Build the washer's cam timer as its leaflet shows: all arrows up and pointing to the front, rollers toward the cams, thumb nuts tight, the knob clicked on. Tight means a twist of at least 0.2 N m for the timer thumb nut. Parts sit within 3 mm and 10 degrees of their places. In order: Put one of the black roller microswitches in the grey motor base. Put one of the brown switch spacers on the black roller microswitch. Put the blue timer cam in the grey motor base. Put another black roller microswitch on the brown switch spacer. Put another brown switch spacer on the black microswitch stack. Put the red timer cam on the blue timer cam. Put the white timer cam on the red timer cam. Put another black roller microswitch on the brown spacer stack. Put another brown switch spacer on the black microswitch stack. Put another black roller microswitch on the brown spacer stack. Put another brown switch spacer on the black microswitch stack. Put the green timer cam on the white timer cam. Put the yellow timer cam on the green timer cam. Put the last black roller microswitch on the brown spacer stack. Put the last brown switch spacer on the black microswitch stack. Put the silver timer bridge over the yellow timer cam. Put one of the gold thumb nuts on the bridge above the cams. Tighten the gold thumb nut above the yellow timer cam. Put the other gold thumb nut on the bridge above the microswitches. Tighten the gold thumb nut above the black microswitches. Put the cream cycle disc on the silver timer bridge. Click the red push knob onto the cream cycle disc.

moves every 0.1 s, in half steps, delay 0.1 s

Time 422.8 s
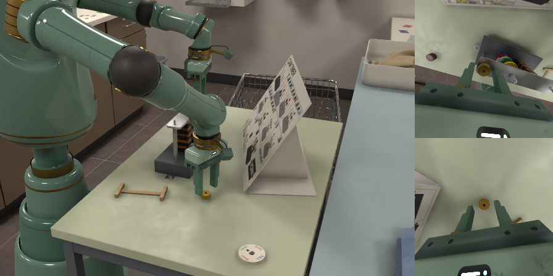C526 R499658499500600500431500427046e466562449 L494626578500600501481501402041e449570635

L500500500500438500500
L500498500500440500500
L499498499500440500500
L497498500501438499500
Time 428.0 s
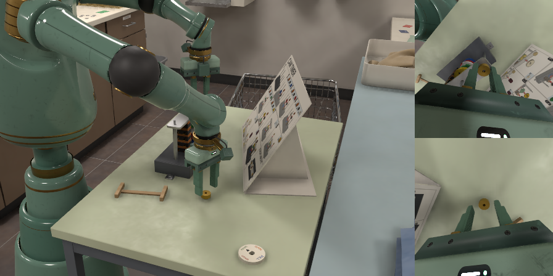C526 R499658499500600500431500427046e466562449 L494626578499600500596501528026e452559636

L499500501500578500500
L497498500500578500500
L497498500500580500500
L497498500500580500500
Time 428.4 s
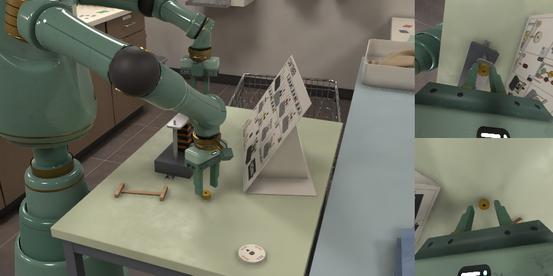C526 R499658499499600500431500427046e466562449 L494626578499600500597501474026e451562636

L497498500500580500500
L497498500500580500500
L499498501500580500500
L499498501500578500500
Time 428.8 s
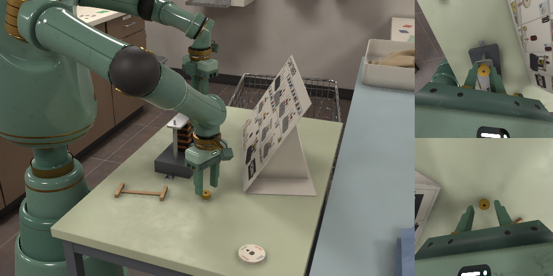C526 R499658499499600500431500427046e466562449 L494626578500600501564501423026e451566636

L499498501500578500500
L499498501500580500500
L497498500500580500500
L497498500500578500500
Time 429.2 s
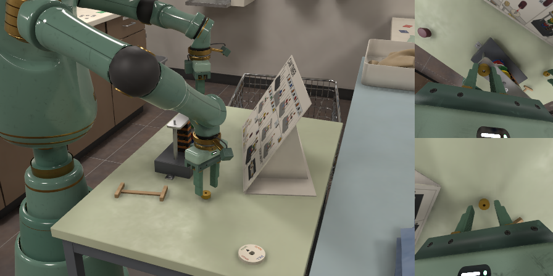C526 R499658499500600500431500427046e466562449 L494626578500600501510501401026e450569636

L499498501500578500500
L499498501500580500500
L499498501500580500500
L499498501500578500500
